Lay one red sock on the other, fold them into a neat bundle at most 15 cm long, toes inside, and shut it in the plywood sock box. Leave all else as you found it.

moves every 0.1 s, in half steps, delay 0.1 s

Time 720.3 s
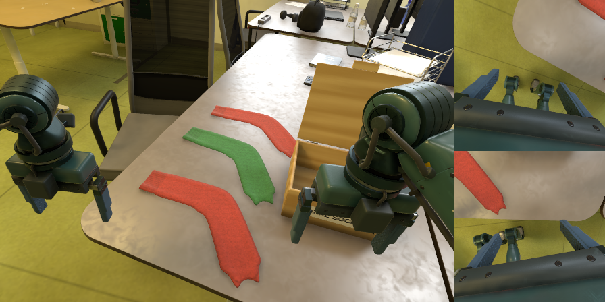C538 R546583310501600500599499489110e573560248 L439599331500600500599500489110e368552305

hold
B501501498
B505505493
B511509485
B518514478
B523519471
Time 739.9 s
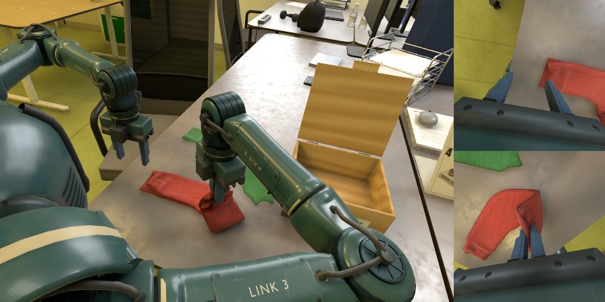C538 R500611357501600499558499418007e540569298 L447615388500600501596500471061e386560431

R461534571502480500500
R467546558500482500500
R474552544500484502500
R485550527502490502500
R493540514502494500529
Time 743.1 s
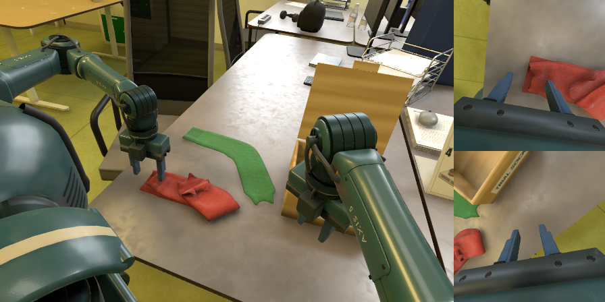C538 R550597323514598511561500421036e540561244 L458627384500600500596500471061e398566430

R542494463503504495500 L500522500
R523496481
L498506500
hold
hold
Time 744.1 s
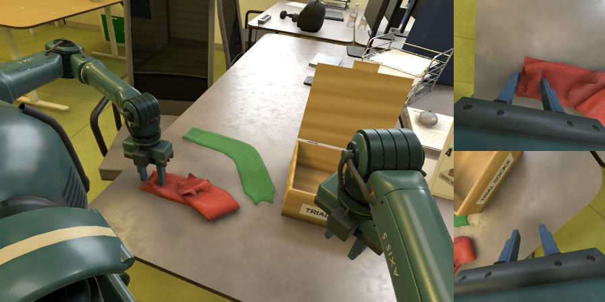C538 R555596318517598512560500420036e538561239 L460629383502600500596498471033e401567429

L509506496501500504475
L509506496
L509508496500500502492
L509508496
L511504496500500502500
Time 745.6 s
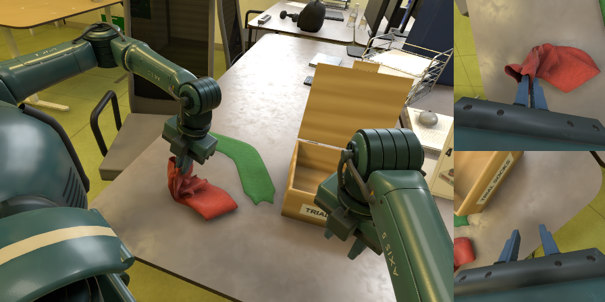C538 R555596318517598512560499420036e538561239 L484608371478596515580527447006e438549410

L569518466511522514500e576490413
L563534469513522514500e569514415
L546548476511518512500
L532550485510514508500
L519546492505510505500
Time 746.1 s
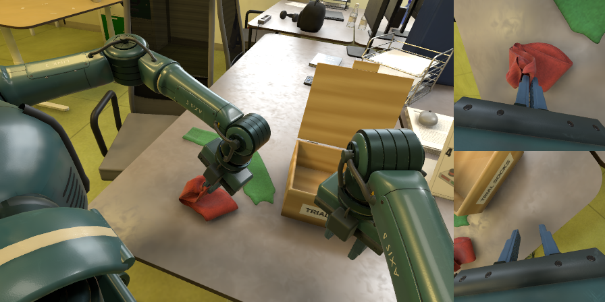C538 R555596318517598512560499420036e538561239 L499617364470591529566542438004e455552390

L511536494502506502532
L507520493
L507504493
hold
hold
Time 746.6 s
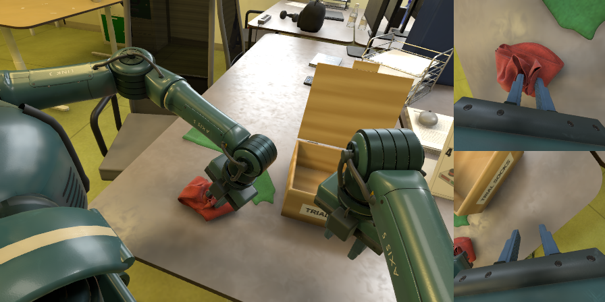C538 R555596318517598512560500420036e538561239 L501622362470590531564543437032e457555386

hold
hold
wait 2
R500500500500500500540 L507482493
R500500500500500500540 L512462487
R500500500500500500540 L511442492500498498500
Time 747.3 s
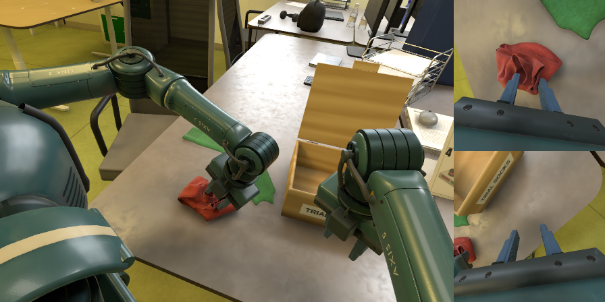C538 R555596318517598512560499420045e538561239 L502619361470590531564543436036e457555386

R496500503500500500540 L505434503499498494500
R484504513498498500540 L482446530498498488500
R468506525496496503540 L456464558495496485500e441444581
R447510543497496505534 L440478575493496483500e421444595
R432510558497496505500e524498560 L434484578495496483500
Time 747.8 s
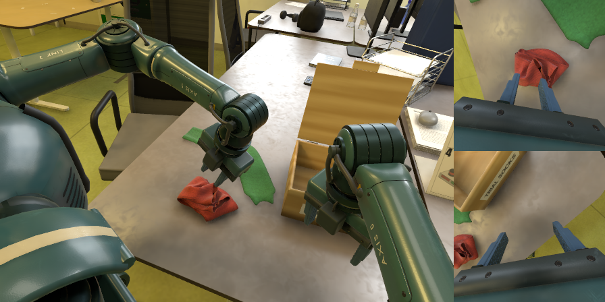C538 R549597323515598510561499421094e540561244 L495605371480594527570533437036e446541399

R424512566495494505500e525498575 L434486576495496483500
R422512567495494505500e521500584 L434486576495496483500
R421512565495494507500e516500589 L432484577495496483500
R422510567495494507500 L432482579494496481500
R424512566495494507500 L434480576494496481500
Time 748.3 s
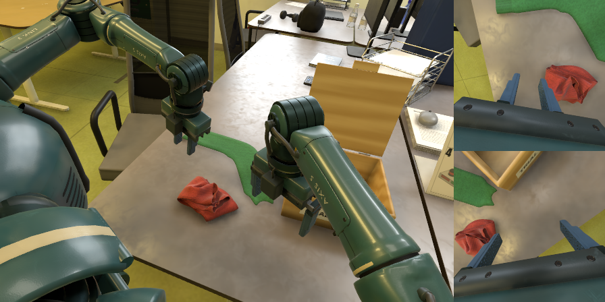C538 R528600341509599506565499424110e545561267 L477601392496598522577517438036e417537421

R423514564495494507500 L433482575495494483500
R421514565495494507500 L433482575495496483500e371530536
R420514567495494507500 L437484574495496485500e378528522
R420514567495494505500 L451488559496496489500
R426516560495494505500 L469492537496498493500
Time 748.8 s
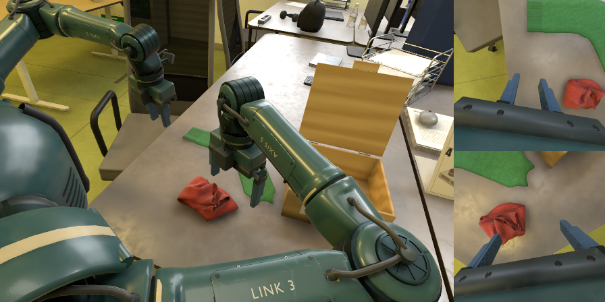C538 R507604359503600501569499428110e542563294 L461597411510598517581502441036e385543429

R444514546497496505500 L485496517
R462508532499498504500
R481504516500498502500
L500500500
hold
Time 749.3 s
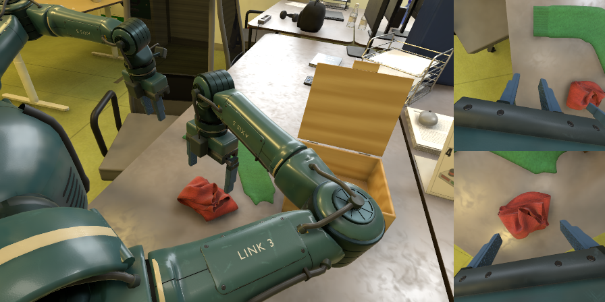C538 R498606366501600499571499430110e538564304 L459596413512598516581500441036e381543429

hold
hold
R500522502
R498548502 L500500500500500498500
R497574507
R496582509
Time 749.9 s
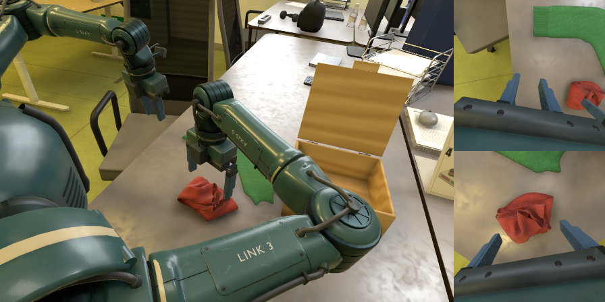C538 R498613367501600499571499430110e538566304 L459596413512598516581499441036e381544429

R497568507
R499546504
R499530504
R498522502
R500514500
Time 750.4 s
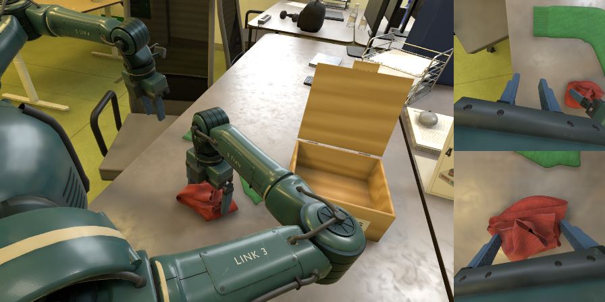C538 R497627368500600500571500430110e536574305 L459596413513598516581499441036e381544429

R502508500
hold
hold
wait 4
R502506498498500498490
R500506498498500498490
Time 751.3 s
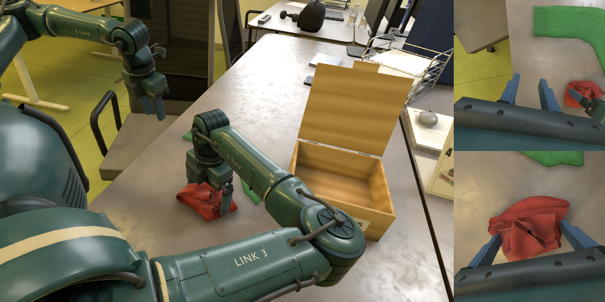C538 R497628368500600501572501430110e537575304 L459596413512598516581499441036e381544429

R499506496498502498490
R499506496498502498490
R501506494498500498490
R499506494498500498490
R499506494498500498490
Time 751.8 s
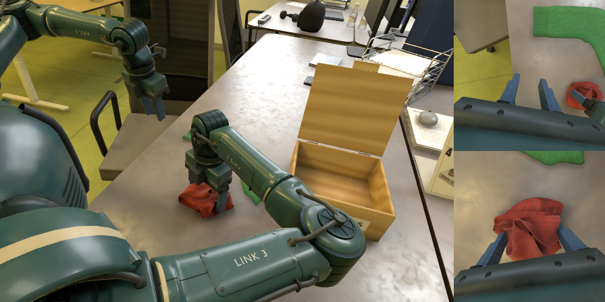C538 R496628368500600501571501430082e537575304 L459596413513598516581499441036e381544429

R499506496498500498490
R499506496496500499490
R499506494496500499490
R499506494498500498490
R501504494498500498490
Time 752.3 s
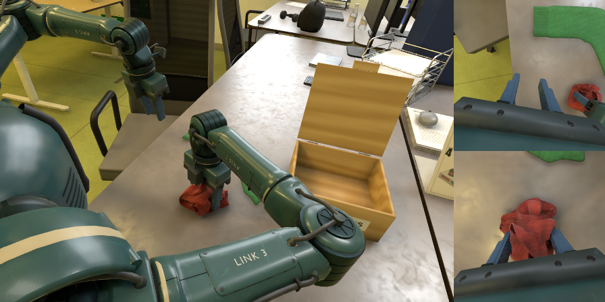C538 R496628368500600501571501430060e537575304 L459596413513598516581499441036e381544429

R501504494498500498490
R501502496498500498490
R499486496498500500490
R500466498498500500490
R500438500498500500490
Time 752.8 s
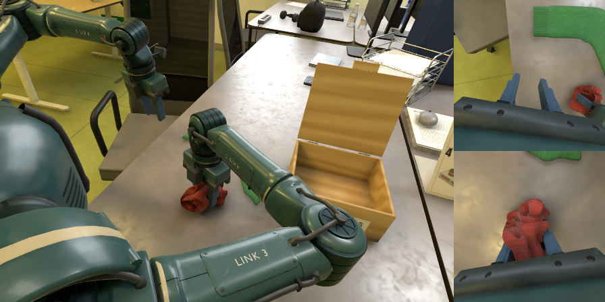C538 R496624367500600500571500430035e537573304 L459596413512598516581499441036e381544429

R502416500500500498490
R502408500500500500490
R500412500500500500490
R498430500500500500490e500456508
R498454500498500500490e498456502
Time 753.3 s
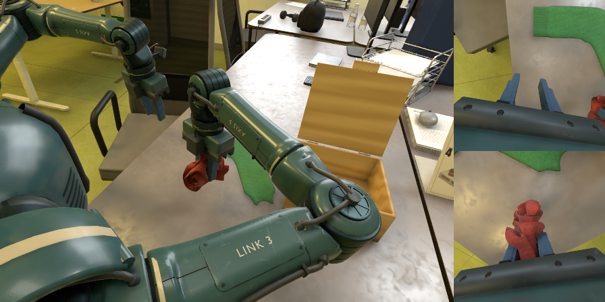C538 R496604367501600500571500430024e537564306 L459596413512598516581499441036e381544429

R500478500498500500490
R500492500500500500490
R500498500
hold
hold
hold
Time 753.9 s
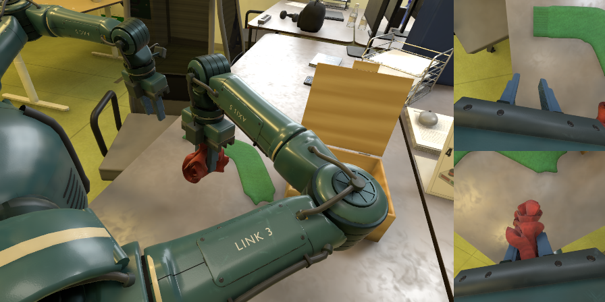C538 R496599367501600500572499430023e537558306 L459596413512598516581499441036e381544429

hold
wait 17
R516500501500508500500
R537500501500516500500
R561498500500526500500
R578496501502534500500
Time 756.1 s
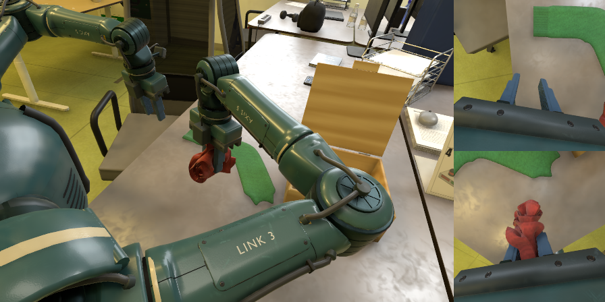C538 R503599367501600500564499423023e538558303 L459596413512598516581499441036e381544429

R586494501502538500500
R586492501500538500500
R584492504500538500500
R584492504502540500500
R586494503502540500500
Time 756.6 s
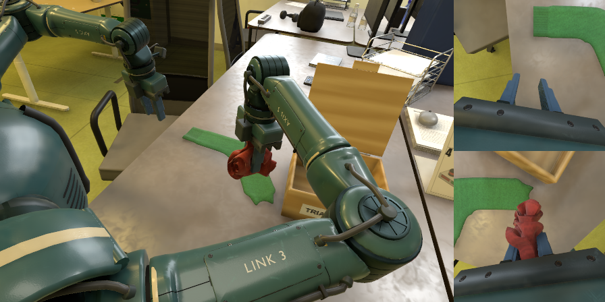C538 R523598368500600500537500407023e541558297 L459596413512598516581499441036e381544429

R588494503502538498500
R588496501500538498500
R586494501500538500500
R586492499502538500500
R586492499502538498500
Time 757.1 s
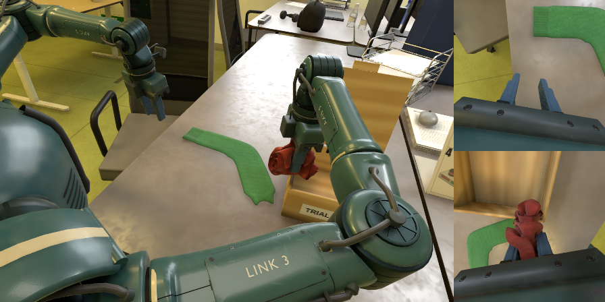C538 R549596368500600500499500400023e541556294 L459596413512598516581499441036e381544429

R586494499502538498500
R580496500502536498500
R564496502502530498500
R545496501500520500500
R523498502500510500500
